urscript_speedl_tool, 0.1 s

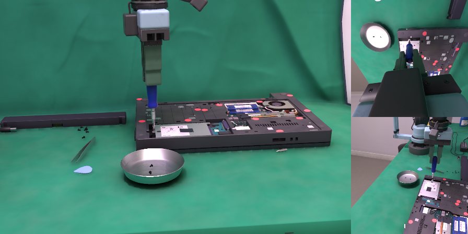R -47 197 757, 0 100 0, -23 0 97, 19. Camera 337, -1 34 94, 100 2 0

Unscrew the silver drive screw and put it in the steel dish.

speedl(in_tool([0.000, 0.000, -0.042, 0.00, 0.00, 0.00]), a=5)
rq_move(229)
